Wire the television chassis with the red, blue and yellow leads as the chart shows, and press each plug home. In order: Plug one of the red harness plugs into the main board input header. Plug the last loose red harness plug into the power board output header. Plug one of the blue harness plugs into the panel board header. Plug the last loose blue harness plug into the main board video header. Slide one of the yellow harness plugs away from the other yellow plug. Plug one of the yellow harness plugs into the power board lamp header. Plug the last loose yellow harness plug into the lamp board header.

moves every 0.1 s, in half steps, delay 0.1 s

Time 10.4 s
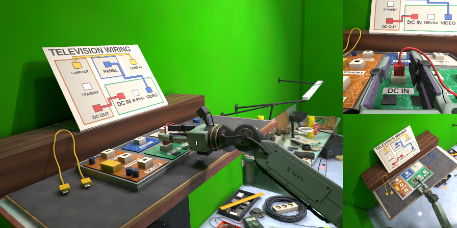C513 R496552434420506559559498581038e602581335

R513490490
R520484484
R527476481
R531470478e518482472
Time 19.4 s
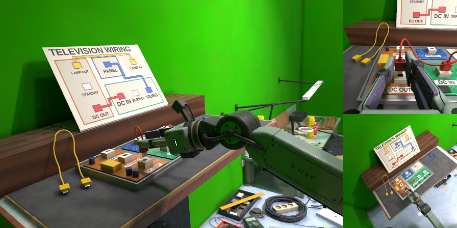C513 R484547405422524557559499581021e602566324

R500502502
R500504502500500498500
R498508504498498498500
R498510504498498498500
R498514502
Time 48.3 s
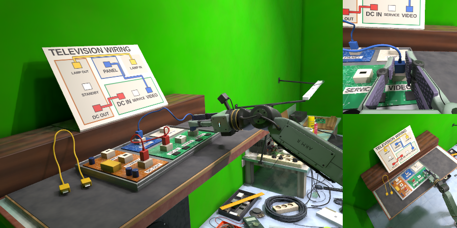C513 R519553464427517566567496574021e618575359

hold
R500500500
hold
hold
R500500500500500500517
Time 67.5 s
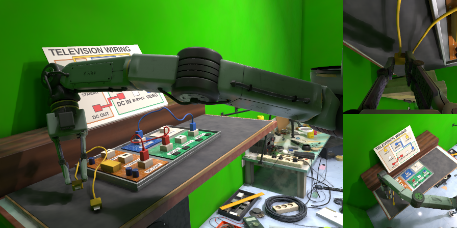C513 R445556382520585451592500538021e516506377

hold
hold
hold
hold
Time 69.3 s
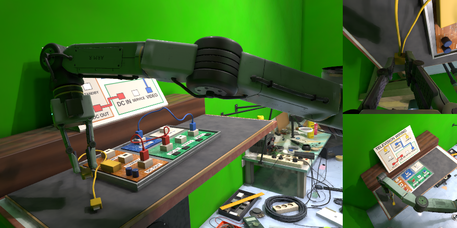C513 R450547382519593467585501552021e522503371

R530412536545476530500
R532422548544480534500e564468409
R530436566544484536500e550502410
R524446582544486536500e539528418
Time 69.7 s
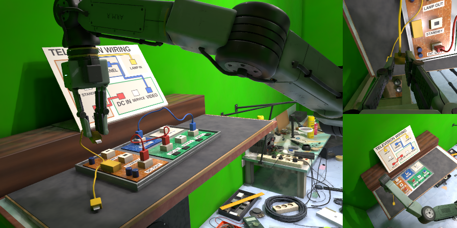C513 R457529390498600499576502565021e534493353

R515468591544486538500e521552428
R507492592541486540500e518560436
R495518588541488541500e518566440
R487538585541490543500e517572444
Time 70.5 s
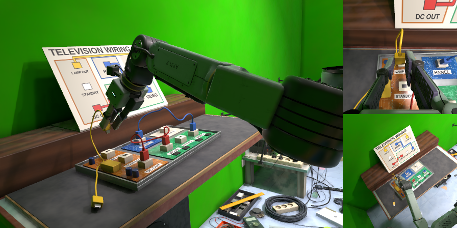C513 R456538423441567545561501579021e543518327

R494558519519496525500
R497536510512498516500
R499520504
R500508502502500502500
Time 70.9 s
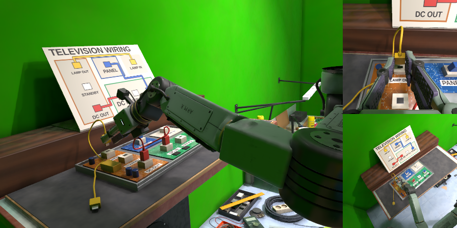C513 R454549427431551551559500581021e546534322

hold
hold
R500506500
R500510500502502502500
R500514500504502502500
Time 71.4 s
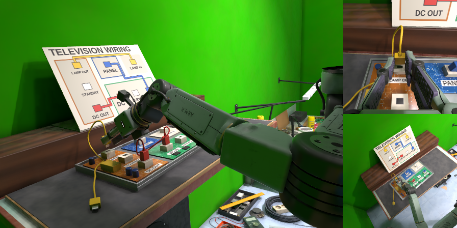C513 R454549427430551551559501581021e546535322

R498516498504500502500
R498518498504500502500
R500520500
R502522500
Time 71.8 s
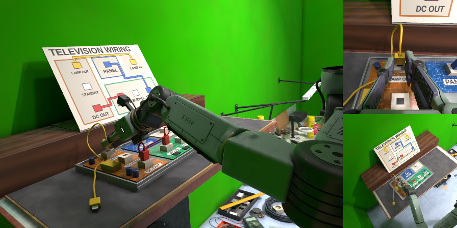C513 R454552427430549552560500580021e547539321

R502526500
R502528500
R500530500
hold
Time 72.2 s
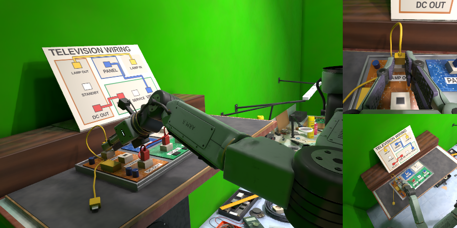C513 R454554427430549553560500580021e547540321

R500520500
R500516500
R500510500
R500506500
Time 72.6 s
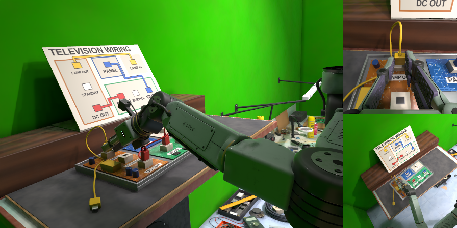C513 R454555427430549553560500580021e547541321

R500502500
R500500500
hold
hold
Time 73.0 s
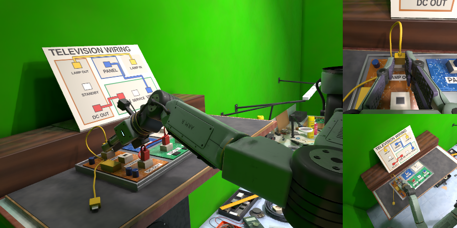C513 R454555427431550552560500580021e547540321

R500500500503500504517
hold
R500502498
hold
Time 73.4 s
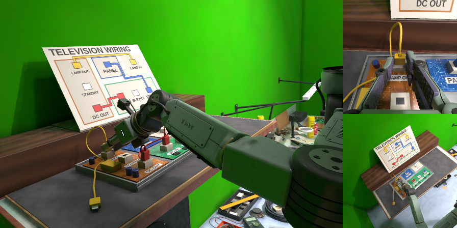C513 R454554427431550552560500580027e547540321

hold
hold
R502500498
R504494497
R509486493
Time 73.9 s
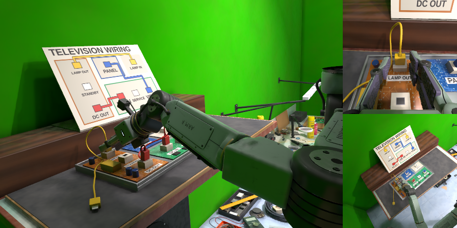C513 R454554427431549553560500580038e547540321

R515476490e516486488
R520464486
R520456482
R518458484
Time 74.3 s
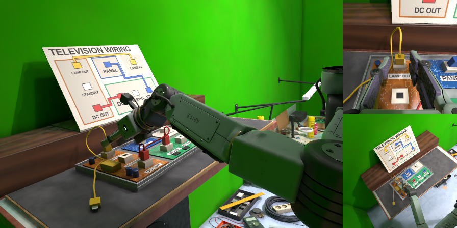C513 R457549425430548553560500580038e550537319

R516468488
R511480493
R504492499
hold
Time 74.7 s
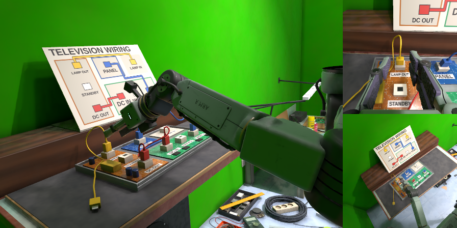C513 R460542422430548553560500580038e553533317

hold
hold
R499500492492500497500
R498498484485500494500
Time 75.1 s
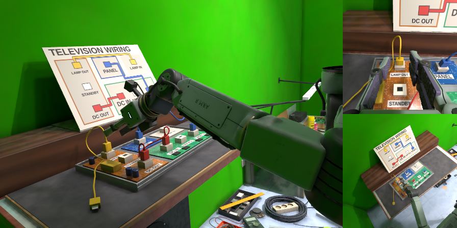C513 R460542422430548553560500580038e553533317

R496496469475500491500
R495498457464502485500
R497496445452504480500
R498492439446504477500
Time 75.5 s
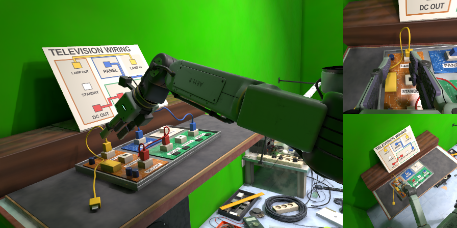C513 R459541414435565540561513578038e553522318

R498490437447506475500
R494490435445508471500
R492492438449508469500e459462551
R492492438450510467500e447490554
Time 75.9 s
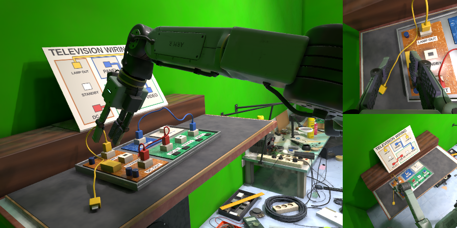C513 R458539400451586513570529566038e550504326

R494500439450512463500e445496555
R494506439450512461500e450484562
R493514441454512462500
R493520443457512460500
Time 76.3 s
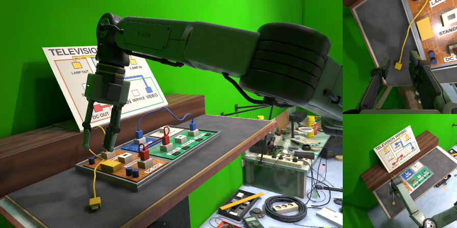C513 R457539388476596484583529548038e539502338

R493534447457512456500e454490573
R493544459461510457500e452502575
R494548469465510459500
R497546477470508464500
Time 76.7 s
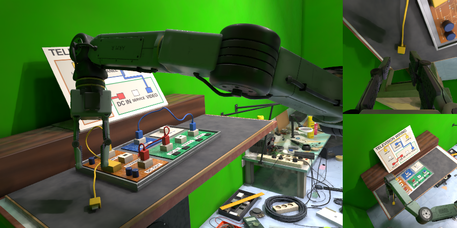C513 R456546377503591458593512534038e530500352

R498538486479506475500
R497526492486504484500
R499512496493502493500
hold
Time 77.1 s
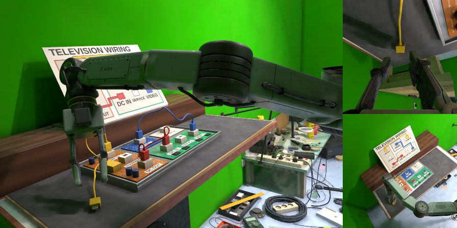C513 R455553374517582445596500529038e524505362

hold
hold
R500508502496500499500
R500518500494500499500e495500509
R500528500494500497500
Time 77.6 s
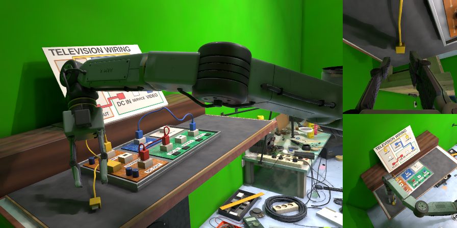C513 R455554374517581444596500529038e523505363

R502530496494498497500
R502526496
R502520498498500500500e500500500
R502512498e502490502
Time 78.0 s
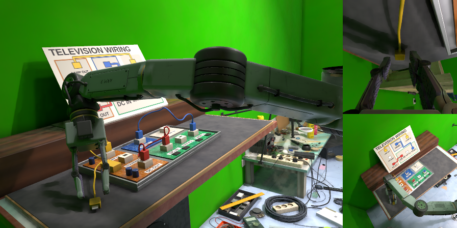C513 R455560374518579441596500530038e522507364

R500506498e504488502
hold
hold
hold
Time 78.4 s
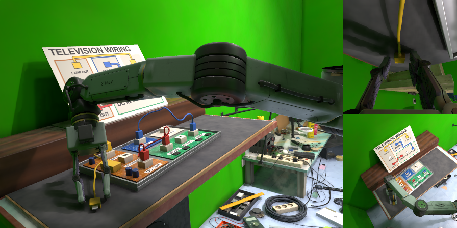C513 R456562374518578441596500529038e522506364

R500500502500500500462
hold
R500500500
hold
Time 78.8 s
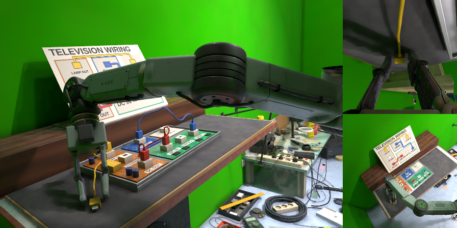C513 R456562374518579441596500529029e522506364

hold
hold
hold
hold
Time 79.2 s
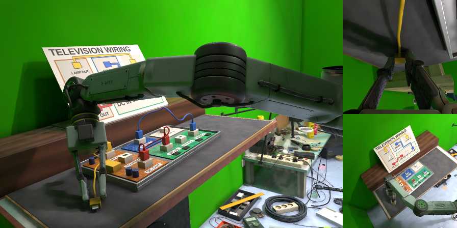C513 R456562374518579441596500529021e522506364

R500494500
R500484500
R500476502
R502474502
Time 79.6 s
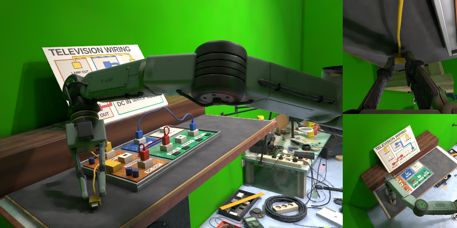C513 R456559374518579441596500529021e522505365

R502480500
hold
hold
hold
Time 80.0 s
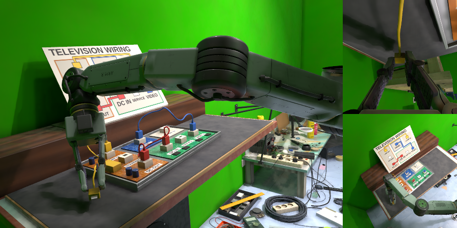C513 R456556374518579441596500529021e523503365

R500488500501500504500
R500472500505498509500
R504446502510498513500
R507426507516496518500
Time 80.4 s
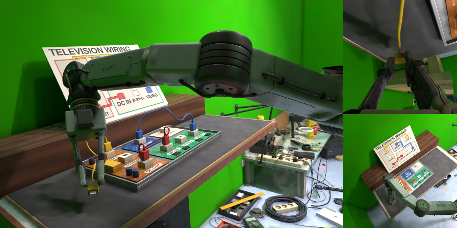C513 R456552374515581443595503530021e524501364

R511408522519494525500
R515404538521492527500
R520410561523492527500e535462482
R527424576525492525500e517492478
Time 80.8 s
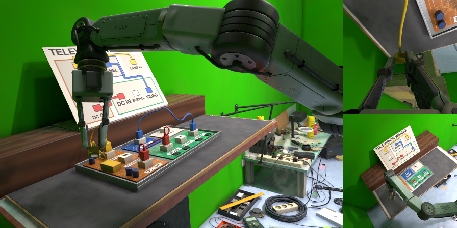C513 R459532380501590456592516536021e532490359

R533438589525492525500e509506479
R536452595525492525500e498516484
R538466602527492524500e495516489
R535478607529490524500
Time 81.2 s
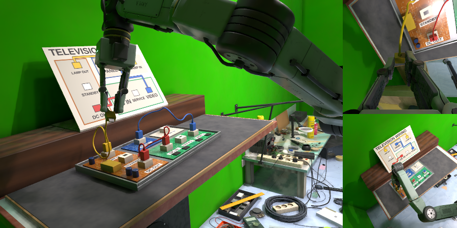C513 R466519400484595473585527545021e535490355

R534488611531490522500
R538494612531492522500
R540498614531492522500
R542502616532492520500e481522510
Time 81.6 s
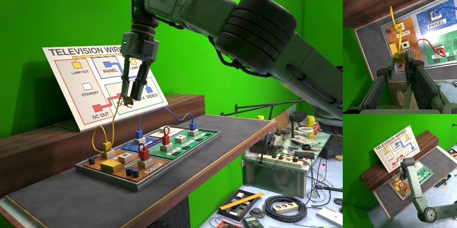C513 R474517424469595493577530557021e535490354

R542508616534492518500e468540514
R542514616536492519500e472534517
R542518612534494518500e471534521
R543526610534494516500e462548527
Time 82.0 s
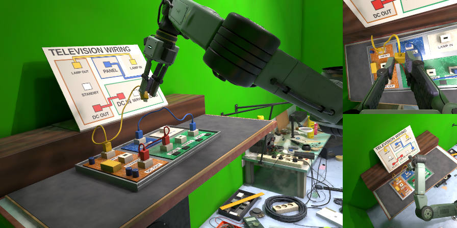C513 R484518448455588513569525568021e530495357

R535540603536494515500e464552526
R532552597536496515500e471548521
R526566580534496514500e477550509
R522582565534496514500e478562501
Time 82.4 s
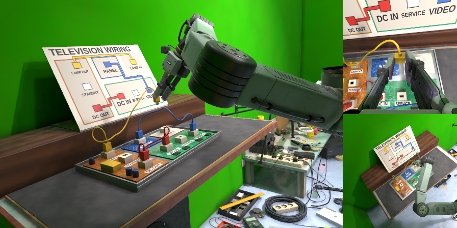C513 R491527470444577532563514576021e523505363

R515588542531498512500
R513584528527500509500
R508562513519500506500
R503540504512500503500
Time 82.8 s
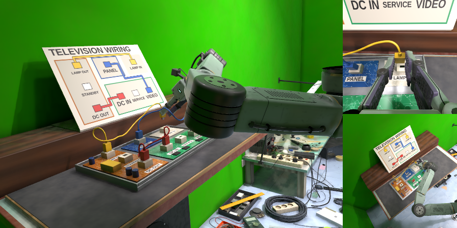C513 R495545479438563546561502579021e519518362

R500520500
hold
hold
hold
R500504500502500500500
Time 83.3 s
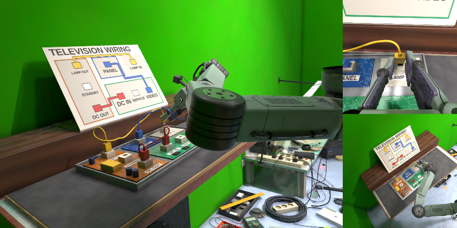C513 R495548479437561549561499579021e519523361

R502508500
R502512500502498500500
R502514502
R502516502
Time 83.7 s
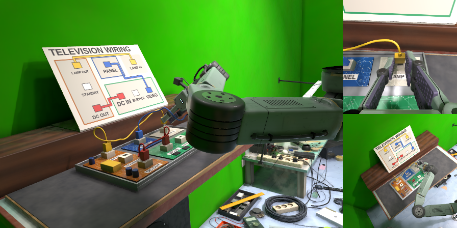C513 R495550479437560549560498580021e519525361

R500516500
R500518500
R500522500500500500500
R500524500
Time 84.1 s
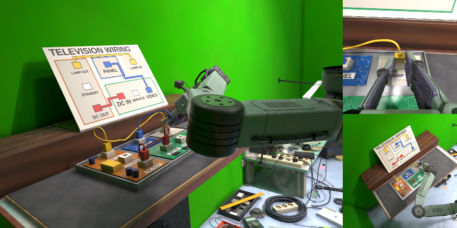C513 R495553479436559549560498580021e519527361

R498526500
hold
hold
R498514502
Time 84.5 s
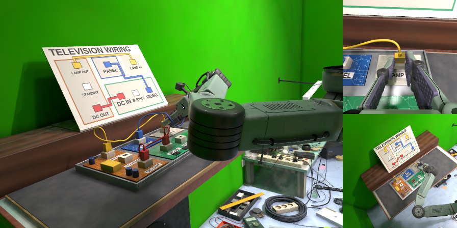C513 R495554479435558550560498580021e519528360

R498510502
R498506500
R498502500
hold
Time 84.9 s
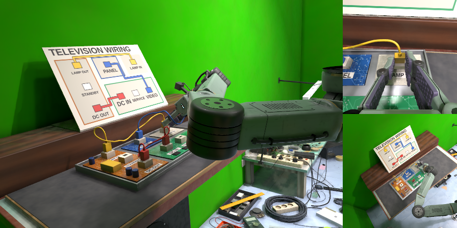C513 R495554479436559549560498580021e519528360

hold
R500502500
hold
R500502500500500500517
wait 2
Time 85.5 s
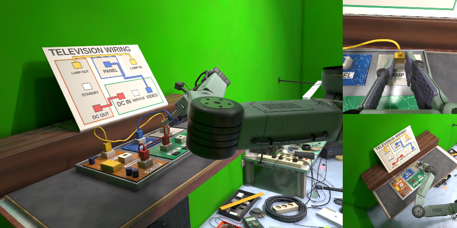C513 R495554479436559549560498580023e519527361

hold
hold
hold
R500496498
R502488496
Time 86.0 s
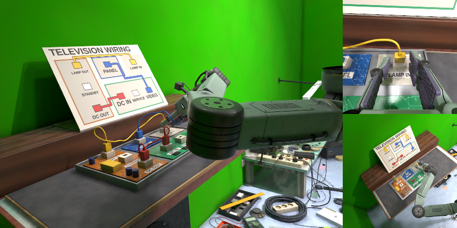C513 R495554479436559549560498580038e519528361

R507472493
R513452490
R518434484500500500522e511456491
R523420481
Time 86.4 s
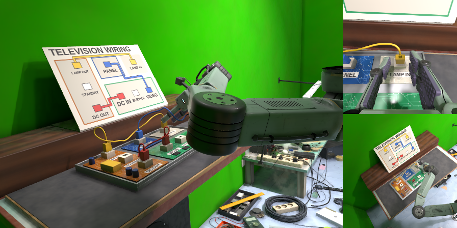C513 R497548478436559549560498580038e519524360

R527414479
R527414479
R522422483
R516444488
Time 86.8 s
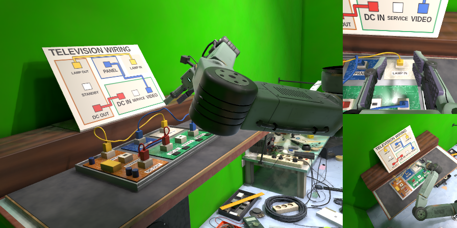C513 R502529473436559549560498580058e522514357

R509466493
hold
hold
R500500500
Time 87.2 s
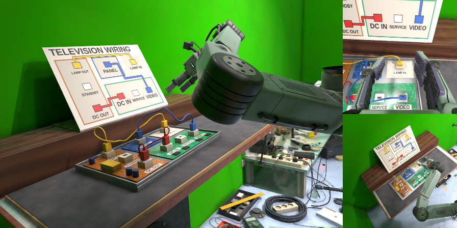C513 R505521471436559549560498580060e524510357

hold
hold
hold
hold
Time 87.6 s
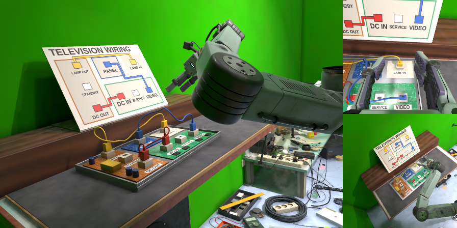C513 R505521471436559549560498580060e524510357

hold
hold
hold
hold
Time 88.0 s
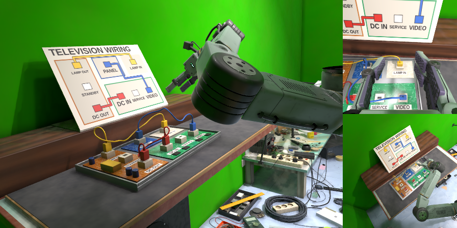C513 R505521471436559549560498580060e524510357

done
